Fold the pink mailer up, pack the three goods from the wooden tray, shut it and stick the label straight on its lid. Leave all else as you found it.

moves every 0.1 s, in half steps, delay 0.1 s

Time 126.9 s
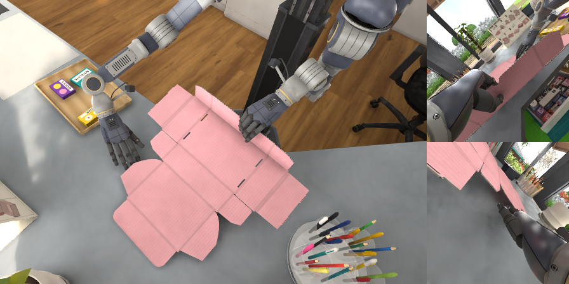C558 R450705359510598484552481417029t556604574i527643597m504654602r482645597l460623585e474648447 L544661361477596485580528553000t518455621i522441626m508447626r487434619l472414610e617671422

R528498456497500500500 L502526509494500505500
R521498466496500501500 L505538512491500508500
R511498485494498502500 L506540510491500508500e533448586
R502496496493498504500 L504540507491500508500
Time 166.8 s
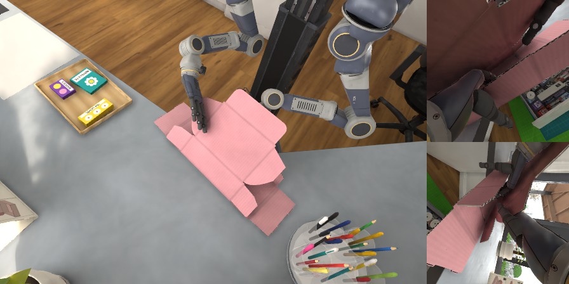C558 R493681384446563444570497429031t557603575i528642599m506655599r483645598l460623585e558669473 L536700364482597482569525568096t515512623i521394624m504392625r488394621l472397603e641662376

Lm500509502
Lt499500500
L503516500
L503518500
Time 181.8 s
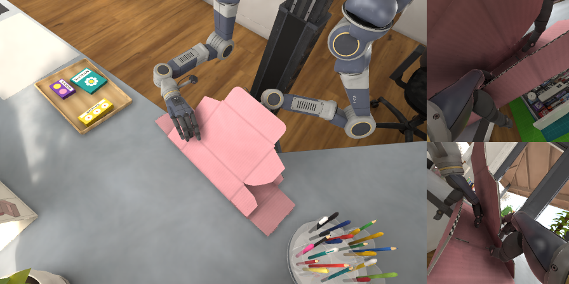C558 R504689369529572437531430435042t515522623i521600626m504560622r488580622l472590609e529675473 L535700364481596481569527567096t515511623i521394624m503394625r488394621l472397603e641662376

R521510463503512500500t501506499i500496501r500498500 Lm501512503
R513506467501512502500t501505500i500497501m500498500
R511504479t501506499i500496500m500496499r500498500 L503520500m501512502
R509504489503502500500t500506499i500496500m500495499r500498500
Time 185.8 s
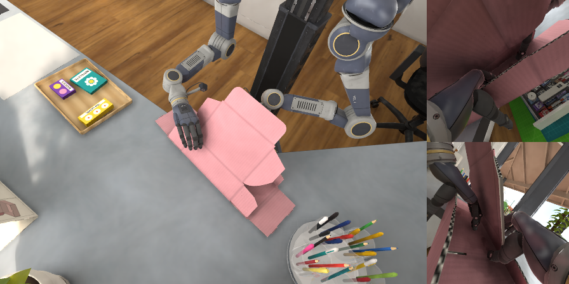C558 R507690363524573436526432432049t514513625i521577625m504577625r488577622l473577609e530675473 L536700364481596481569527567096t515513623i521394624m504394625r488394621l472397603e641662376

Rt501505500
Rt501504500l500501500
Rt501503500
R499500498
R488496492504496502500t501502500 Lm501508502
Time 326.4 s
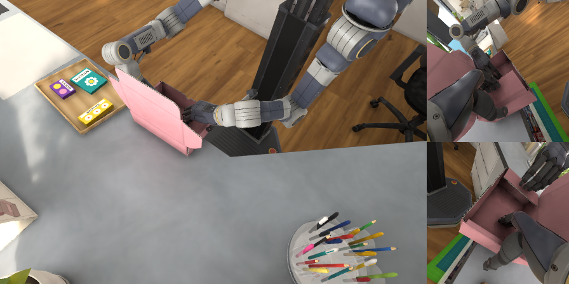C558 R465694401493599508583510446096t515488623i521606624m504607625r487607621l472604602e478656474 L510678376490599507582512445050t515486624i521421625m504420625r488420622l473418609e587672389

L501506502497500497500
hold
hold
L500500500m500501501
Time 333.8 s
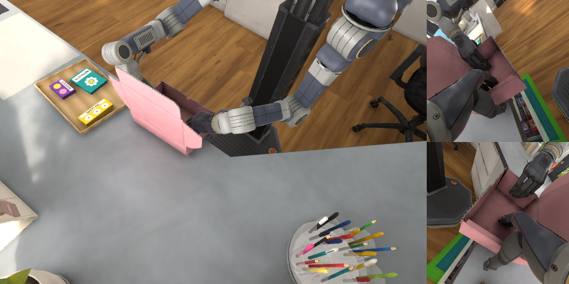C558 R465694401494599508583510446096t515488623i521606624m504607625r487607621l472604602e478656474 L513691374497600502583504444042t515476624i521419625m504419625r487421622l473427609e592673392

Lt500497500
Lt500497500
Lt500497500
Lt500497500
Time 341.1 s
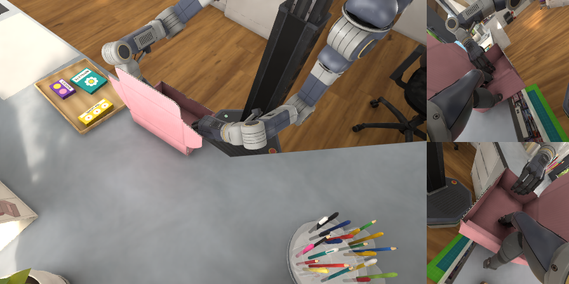C558 R465694401493599508583510446096t515489623i521606624m504606625r487607621l472604602e478656474 L515691373481597514581524446005t515452623i521433624m505432624r487432621l473429609e597674395

hold
L495496504497500500500m499502500
L495496504495500494500
Rt500501500 L495496504492500488500
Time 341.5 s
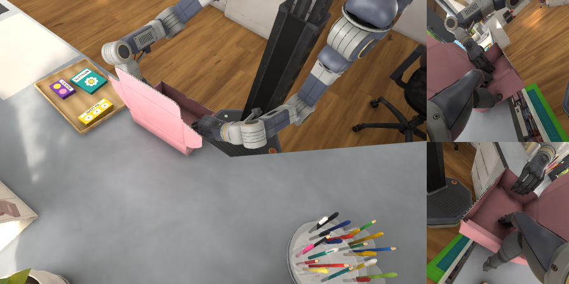C558 R465694401493599508583510446096t515487623i521606624m504607625r487607621l472604602e478656474 L515691373485598511582519445005t515452623i521433624m504432624r487432621l473429609e597674394

L495500504491500487500
L497502503490500485500i499510497m500503499
Rt500501500 L497504503490500485500t502478490l500501500
L496506501491500487500t502479490i499511497r500504499l499501500
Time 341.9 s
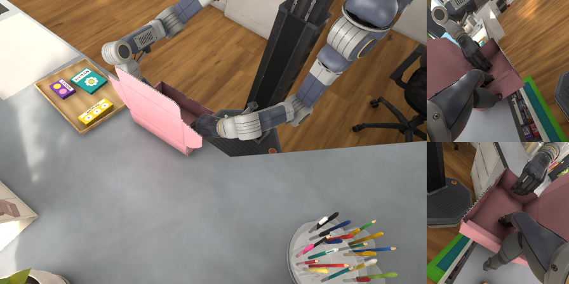C558 R465694401493599508583510446096t515488623i521606624m504607625r487607621l472604602e478656474 L515691373494600504583507445004t515451623i521433624m504432624r487432621l473430609e594674392

L497510500491500487500
Rt500499500 L497512500492500488500l500501500
L497516500494500490500l500502500
L497516500495500491500
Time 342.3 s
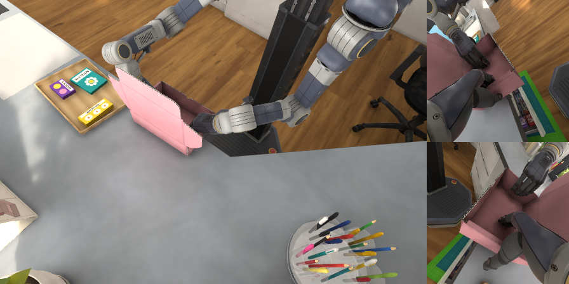C558 R465694401493599508583510446096t515487623i521606624m503607625r487607621l472604602e478656474 L515691373501600498583498444004t515451623i521433624m504432624r487432620l473431609e591673391

Rm500499502 Lt503474486m501504499r500502500l500501500
hold
hold
Rt501501500m501499502
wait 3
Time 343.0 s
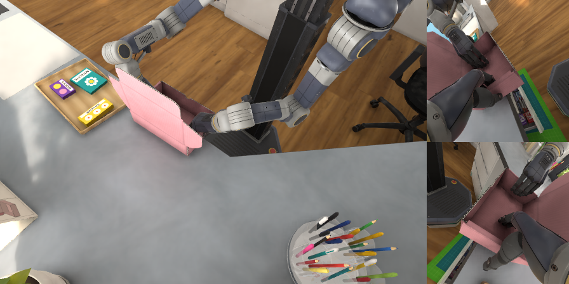C558 R465694401493599508583510445096t515488622i521606624m504607625r487607621l472604602e478656474 L515691373503600497583496444004t515451623i521432624m504432624r487432621l473432609e591673391

hold
Rt499500500
hold
hold
Rm501499502
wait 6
R500518503
R498500504
R497478503 L500516500
R497454503 L500516500
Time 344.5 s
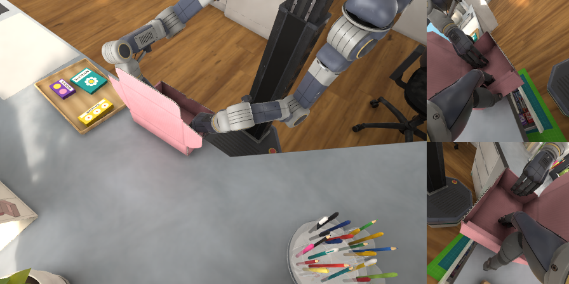C558 R465691402491599511583513446096t515488623i521606624m505606627r487607621l472604602e477655474 L515691373503600497583496444004t516451623i521432624m504432624r487432621l473432609e591673391

R498438504m500500499
R501428507m499501498e473472503 L500512500
R499424511e461456513 L500508500
R495424518e456444523 L502506499
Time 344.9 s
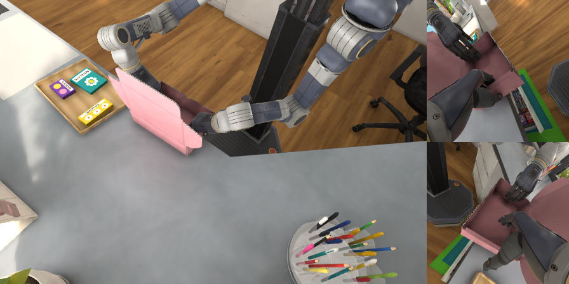C558 R464677403490599512583515446096t515488623i521606624m504606626r487607621l472604602e470649475 L515691373503600497583496444004t516451623i521432624m504432624r487432621l473432609e591673391

R492430521e460442524 L502502499
R496458514
hold
hold
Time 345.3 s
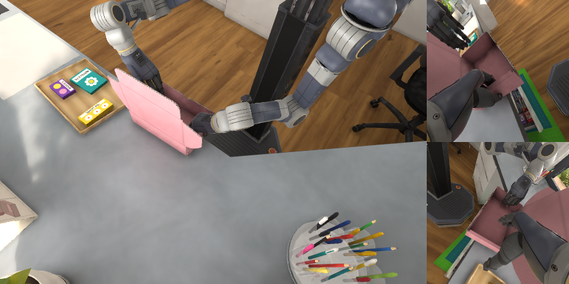C558 R463667406491599512583514446096t515488623i521606624m504607625r487607621l472604602e465641478 L515691372504600497583495444004t516450623i521432624m504431624r487431621l473432609e590673391

hold
hold
hold
hold
R502500499
hold
hold
hold
R503500500
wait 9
R474496515497516500500t500512502i500494501m500493500r500493500l500495503e492480531 L503502495
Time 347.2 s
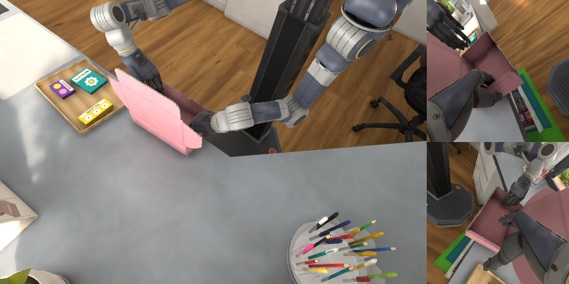C558 R463668406491599512583514446096t515488623i521606624m504607625r487607621l472604602e465641478 L515691372504600497583495444004t516450623i521432624m504431624r487431621l473432609e590673391

R446492532494530500500i500488501m500488500r500488500l500491505 L504502489
R434488540494536500500i500488501m500488500r500488500l500491505e503490546 L504502483
R437488537494536500500t500505500i500495500m500495500r500495500l500496502 L504502475t503476487i500514496m500506498
R438486536494536500500t500501500r500496500l500497501 L506502465500502500500
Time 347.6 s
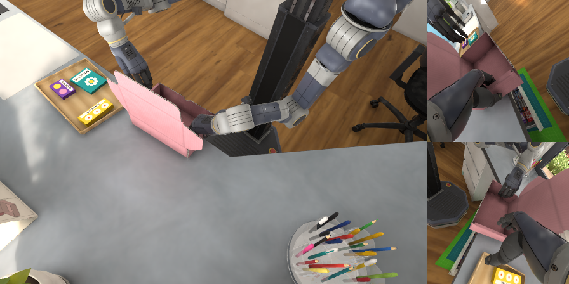C558 R450665413494599510567511426079t515500624i521593626m504594625r487594622l473594607e465639488 L515691369504600497583495444004t516450623i521431624m504431624r487431621l473432609e589673389

R441488536494534500500t500509500i500496500m500498500r500498500 L507504459
R440490534494534500500t500501500i500498500m500497500e507494526 L506504455500502500500
R439492530494536500500t500508500i500497500 L506502452
R441496520497536500500t500497500i500501500l500499501 L506502449499502498500
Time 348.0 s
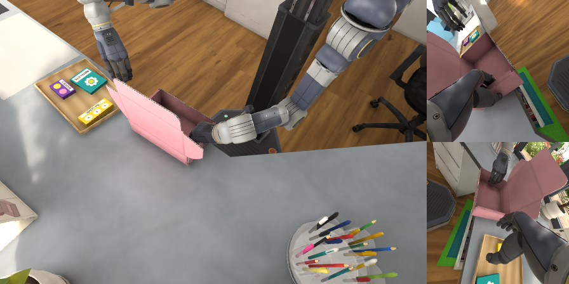C558 R437664420497600507547508412072t515504624i521591626m504592625r487593622l472593607e467638494 L516691361503600497582496443004t516450623i521431624m504431624r487431621l473432609e586671386

R447500512498536501500 L505502451499502498500
R450502507498536501500l500500501 L506504452500502500500
R452506503498534501500l500501500 L507504457500502500500
R449506500497534503500 L505504463
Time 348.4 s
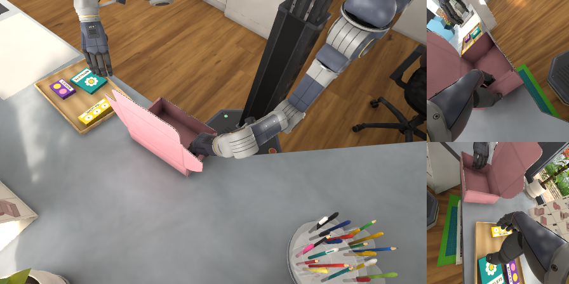C558 R423664423499600506518506402074t515502625i521592626m504592625r487593622l472593608e468638494 L517691349503600497581496441004t516450623i521431624m504431624r487431621l473432609e583669380

R448506498497536503500 L505504472
R449506500498536501500 L504502480499502498500
R449504502498536501500 L502502487
R449502502497536503500
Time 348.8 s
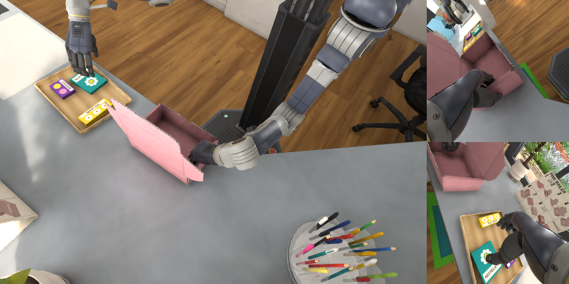C558 R411666423500600504490504401074t515502625i521592626m504592625r487593622l472594608e467638493 L517691344504600497580495440004t516450623i521431624m504431624r487431621l473432609e582667378

R449504502497536503500
R448506501498536501500
R448508498498536501500
R449508497497534503500
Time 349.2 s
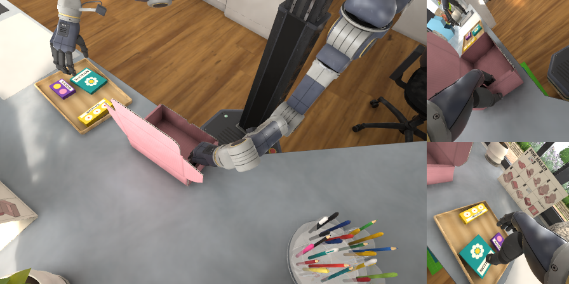C558 R400667423501600503466503406074t515502625i521592626m504592625r487593622l472594608e465637490 L517691344504600497580495440004t516450623i521431624m504431624r487431621l473432609e581667378

R452508500497534503500
R452506503498536501500
R454504503498534501500
R473502500498520501500
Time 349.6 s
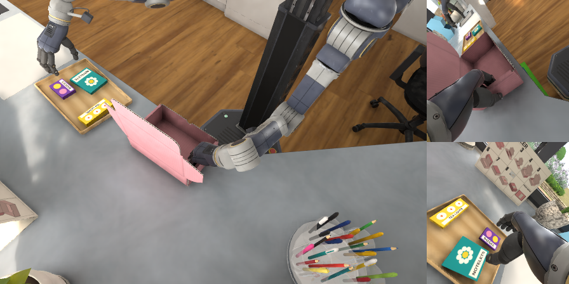C558 R389669423501600501442501419074t515502625i521592626m504592625r487593622l472594608e464636487 L517691344504600497580495440004t516450623i521431624m504431624r487431621l473432609e581667378

hold
hold
Lt502477488r501503499l500499500
R503498500
hold
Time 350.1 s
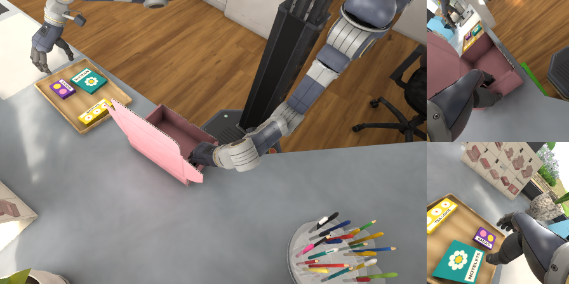C558 R386670423500600500438500422074t515502625i521592626m504592625r487593622l472594608e463636486 L517691344504600497580495440004t516450623i521431624m504431624r488432621l473432609e581667378

hold
R503496500
Ll500501500
hold
hold
L503500500
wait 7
R496512493t500504500i500496500m500495500r500495500l500497501 Lt501483492i499510498m500504499r500502500
R490526485500502500500 L503498500t500495498i500503500m500501500r500501500
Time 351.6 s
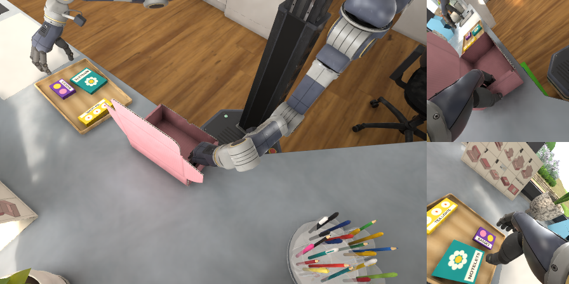C558 R385672422500600500437500422070t515504625i521590626m504589625r487590622l473592608e463636485 L517691344504600497580495440004t516450623i521431625m504431624r488431621l473432609e581667378

R488530484t500504500i500496500m500495500r500495500l500494501 L500494503t500501500i500499500m500499500r500499500l500499500
R488528486t500504500i500496500m500497500r500497500l500496501 L498486504t500502500i500498500m500498500r500498500l500497500
R491528487498500501500t501507500 L498460504t500503500i500497500m500496500r500496500l500496500
R494528487t500502500 L500434503t500505500i500496500m500495500r500495500l500495500
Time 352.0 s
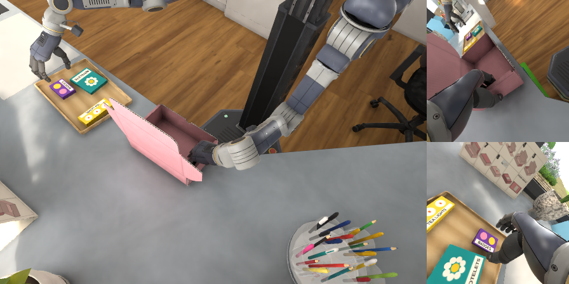C558 R382679418501600500437500422060t515510625i521585626m504585625r487586622l473588609e462636481 L516685345504600497580495440011t516454623i521428625m504428624r488428621l473429609e580667377

R496532493t500507500i500496500m500497500r500499500 L501426502t500523501i500486501m500487501r500488500l500490500
R496534495t500498500i501500500m500499500 L507430499500498500500t500524501i500488501r500489500l500491500
R496538495t500498500i500501500 L526440493501486502500t499523501i500493500m500494501r500494500l500495500
R498538494m500501500 L545454484501474502500t499512500i500501500m500501500r500501500
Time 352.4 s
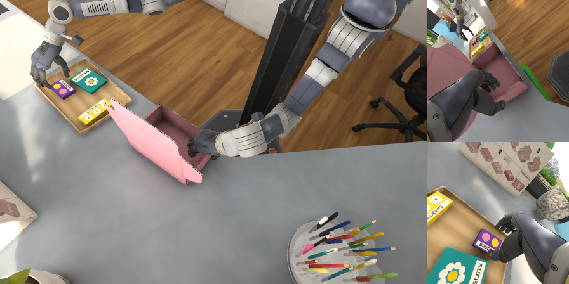C558 R381686417501600500437500422059t515510625i521584626m504584625r487586622l473587609e463638477 L518671344504600497583495444045t515477625i521416626m504417625r488418621l473420609e577664373

R502522496 L549466480501470502500i500505500m500505500r500505500e523506490
R502504499 L542472479501470504500t500503500i500506500m500506500
L534480478504470507500i500505500l499501500
L527488479504470510500t500501500
